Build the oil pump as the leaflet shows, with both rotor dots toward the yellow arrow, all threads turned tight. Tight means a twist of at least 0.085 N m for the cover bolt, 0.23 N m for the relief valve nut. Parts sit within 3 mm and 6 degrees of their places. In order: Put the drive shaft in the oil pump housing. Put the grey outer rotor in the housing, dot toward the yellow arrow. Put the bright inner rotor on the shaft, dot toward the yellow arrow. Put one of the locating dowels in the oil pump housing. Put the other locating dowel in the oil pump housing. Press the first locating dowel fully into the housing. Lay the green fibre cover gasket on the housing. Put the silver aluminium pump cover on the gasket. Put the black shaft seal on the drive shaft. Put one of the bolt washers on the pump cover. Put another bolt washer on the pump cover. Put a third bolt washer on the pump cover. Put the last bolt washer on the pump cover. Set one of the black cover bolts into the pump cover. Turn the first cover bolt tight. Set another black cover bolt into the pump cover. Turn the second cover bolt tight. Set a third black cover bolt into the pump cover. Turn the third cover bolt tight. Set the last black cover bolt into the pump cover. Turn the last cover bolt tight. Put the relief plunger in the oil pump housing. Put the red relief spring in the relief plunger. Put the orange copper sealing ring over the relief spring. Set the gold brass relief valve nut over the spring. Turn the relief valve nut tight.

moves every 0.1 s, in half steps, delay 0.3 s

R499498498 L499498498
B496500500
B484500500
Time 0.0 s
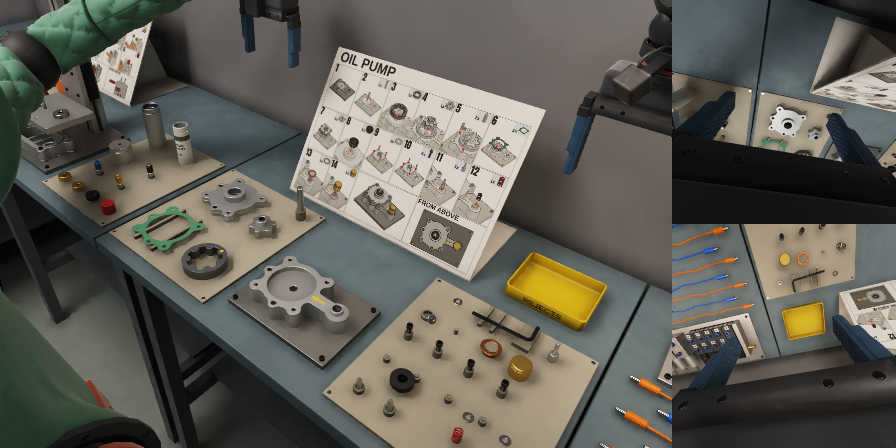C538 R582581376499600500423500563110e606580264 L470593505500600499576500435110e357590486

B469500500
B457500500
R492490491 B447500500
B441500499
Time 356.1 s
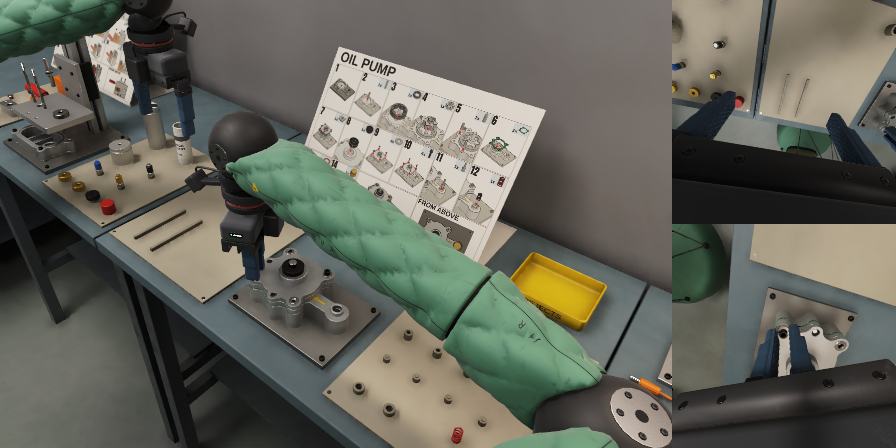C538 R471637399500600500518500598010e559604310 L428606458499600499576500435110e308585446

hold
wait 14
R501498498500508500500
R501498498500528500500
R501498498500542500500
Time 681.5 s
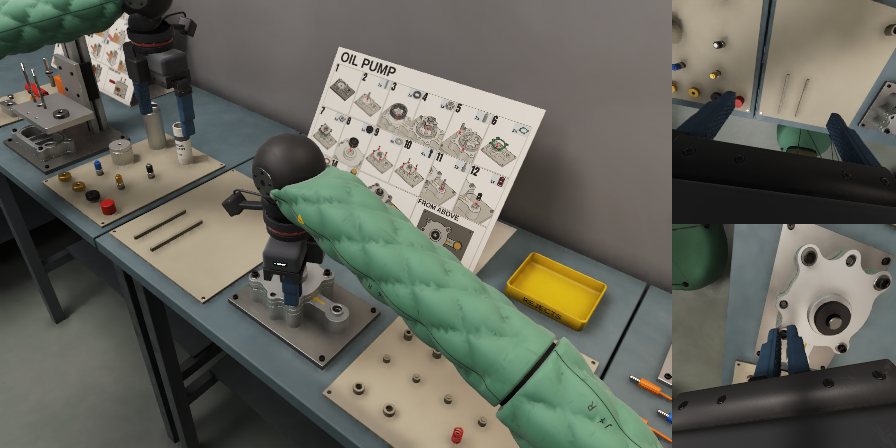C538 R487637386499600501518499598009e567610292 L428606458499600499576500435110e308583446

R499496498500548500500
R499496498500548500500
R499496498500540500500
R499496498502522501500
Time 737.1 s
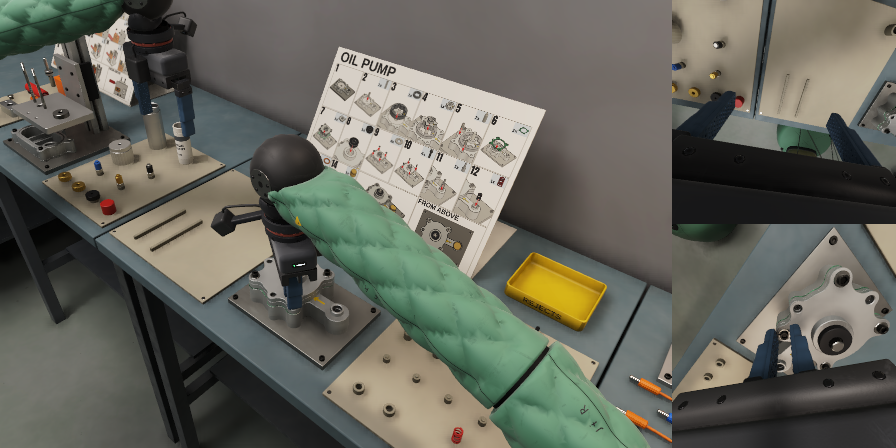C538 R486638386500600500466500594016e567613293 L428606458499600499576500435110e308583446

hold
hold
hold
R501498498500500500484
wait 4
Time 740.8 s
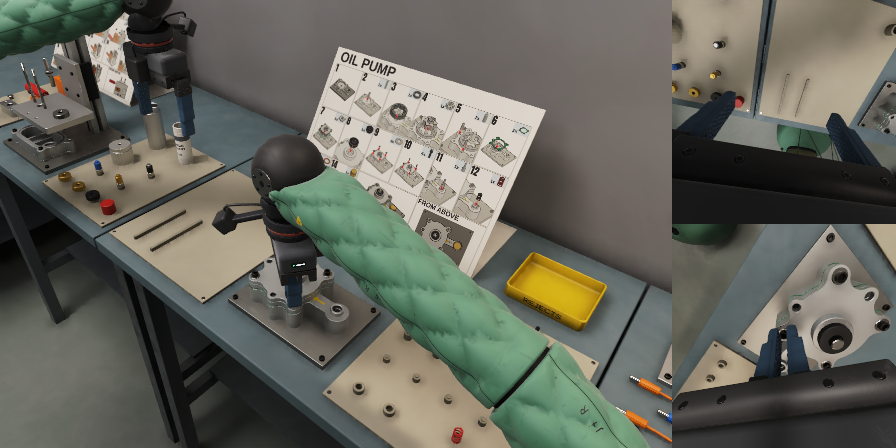C538 R486638386500600500477500597008e567613293 L428606458499600499576500435110e308583446

R501496498502508501500
R501498498500498500500
hold
hold
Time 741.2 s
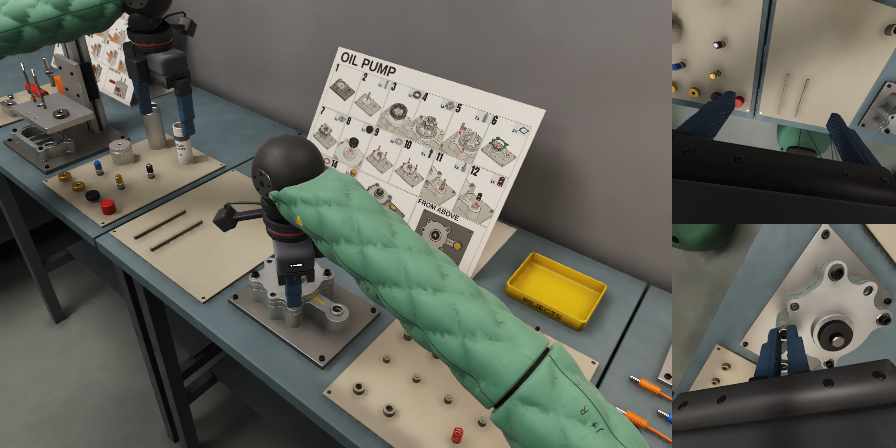C538 R486638386500600500482500598008e567613293 L428606458499600499576500435110e308583446

hold
hold
R501498498500500500514
R501498498500500500507
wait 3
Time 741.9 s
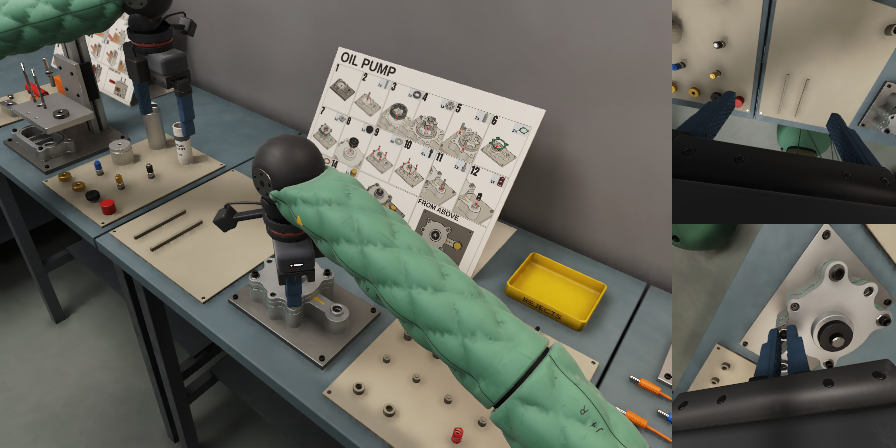C538 R486638386500600500480500598008e567613293 L428606458499600499576500435110e308583446

R499496496
hold
hold
hold
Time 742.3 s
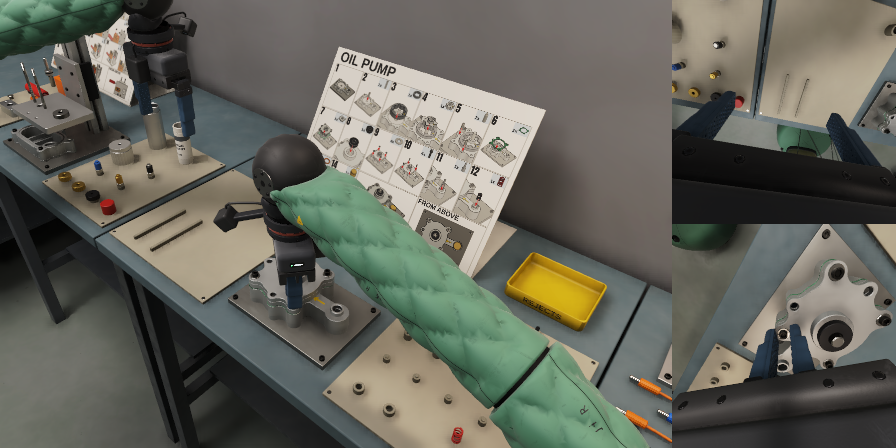C538 R487638386500600500480500598015e567613293 L428606458499600499576500435110e308583446

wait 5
R499496498e499492504
R498494499502500501500e502482501
hold
hold
hold
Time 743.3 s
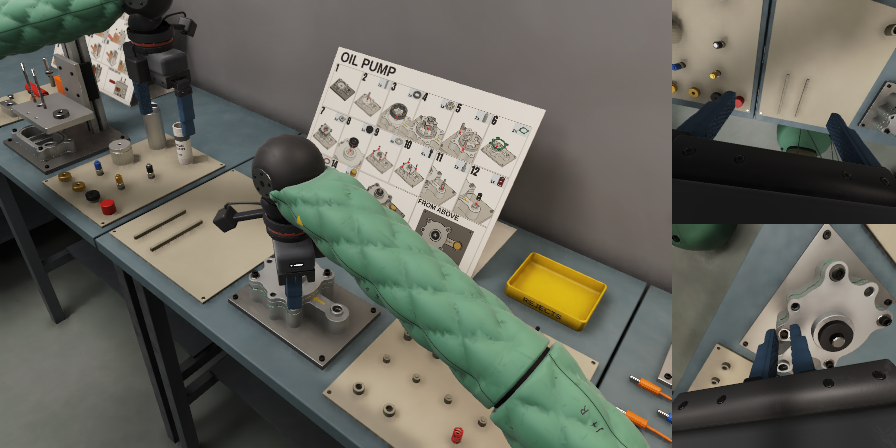C538 R486638386500600500480500598015e567611293 L428606458499600499576500435110e308583446

R501496498500500500484
hold
hold
hold
hold
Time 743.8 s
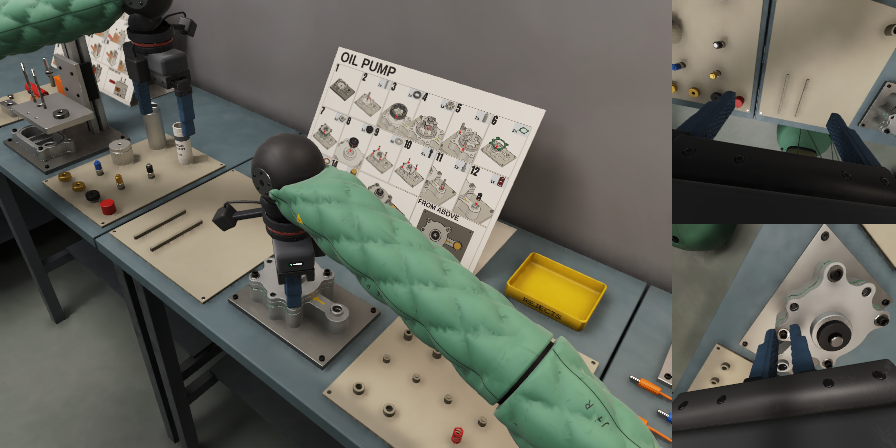C538 R486637386500600500480500598009e567610292 L428606458499600499576500435110e308583446

hold
R499496498502502501500e500492500
Re502480499
R499496498502504501500e502476499
R499496498500504500500e502480501
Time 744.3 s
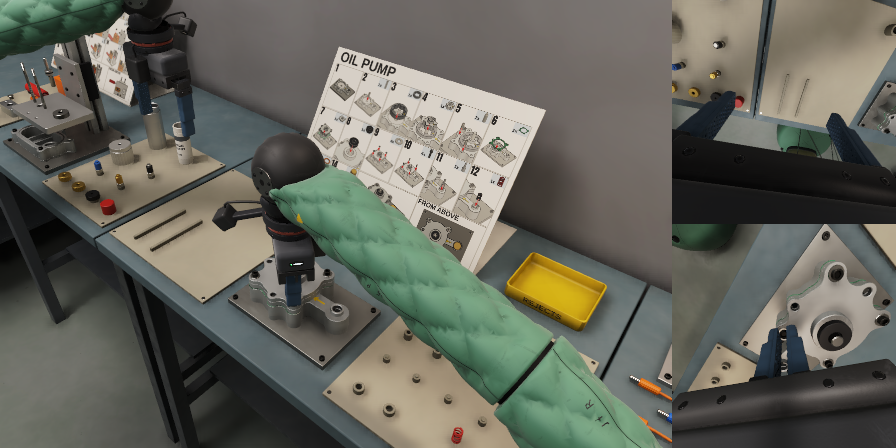C538 R486637386500600500480500598008e567609292 L428606458499600499576500435110e308583446

R501498498500500500500e499506502 L501496498
hold
hold
L501496496
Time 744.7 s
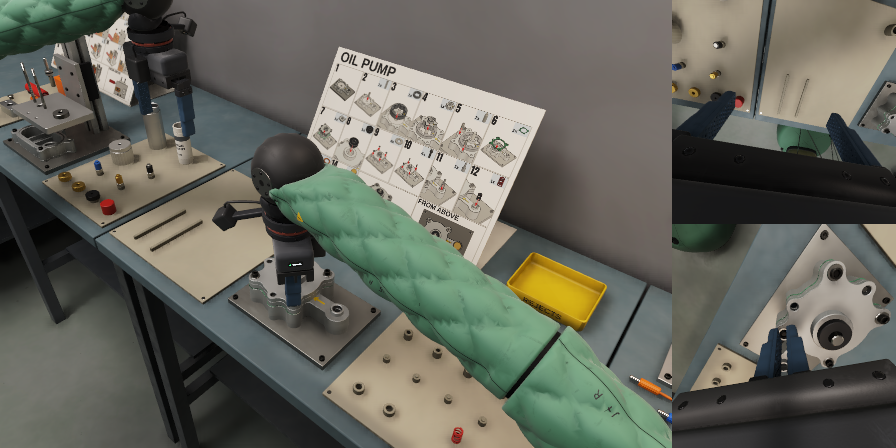C538 R486637386500600500482500598008e568605292 L428607458499600499576500435110e308584446

hold
R501498498500500500514
R501498498500500500512
hold
hold
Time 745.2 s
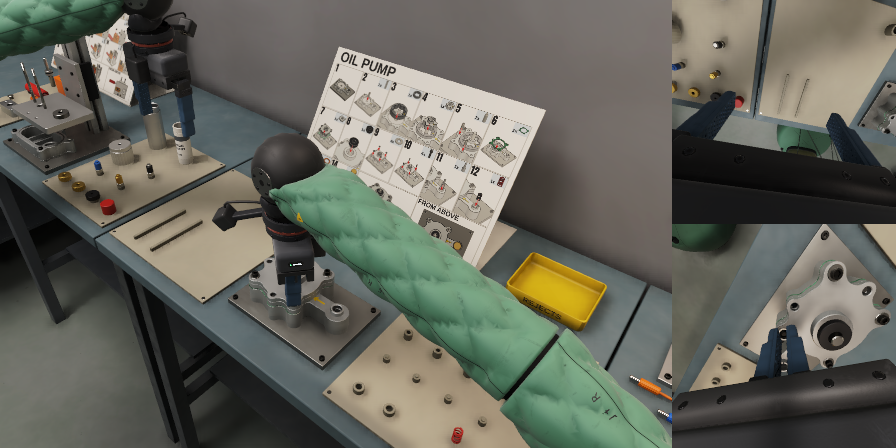C538 R486637386500600500481500598008e568606292 L428607458499600499576500435110e308584446

hold
hold
hold
hold
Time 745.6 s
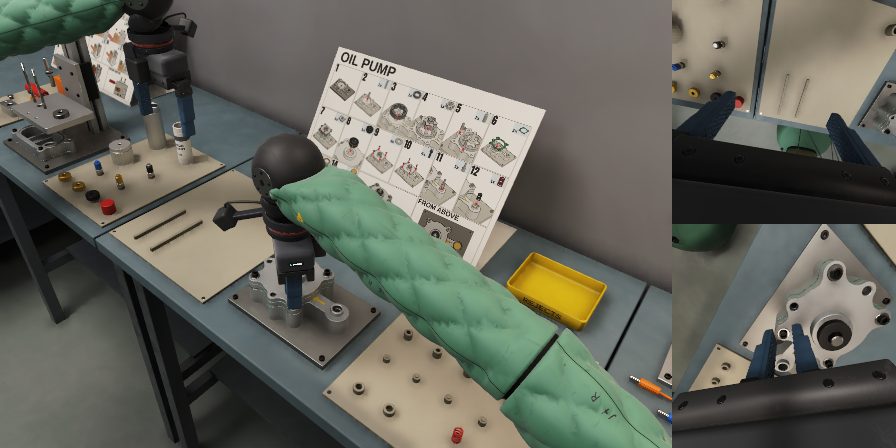C538 R486637386500600500481500598020e568606292 L428607458499600499576500435110e308584446

R499488498502502501500e499490502
R501476496502504501500e502470499
R510458495500510500500e504448493
R523450494500514500500e506454487 Le508504502
R551462490500520500500
R575490484499522502500
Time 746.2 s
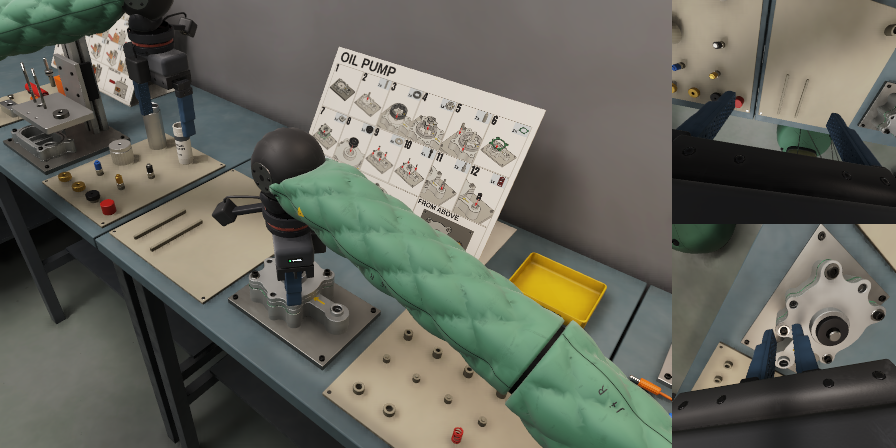C538 R487634386500600500484499599020e569600291 L428607458499600499576500435110e308584446

R592494483499524502500
R593500481500524500500
R593500481501526498500
R592500483501524498500
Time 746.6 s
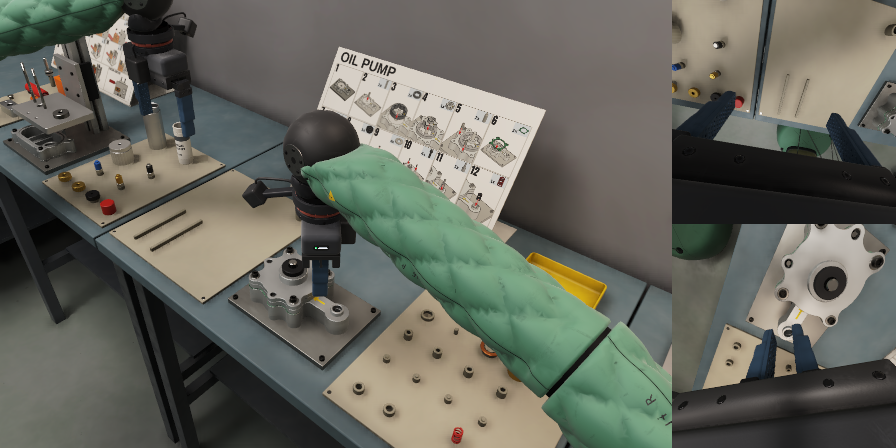C538 R501629384499600500499500600020e572597281 L429607458499600499576500435110e308584446

R592500483500524500500
R592502483500524500500e510502453
R593502481500524500500 Le509504505
R595500482500524500500
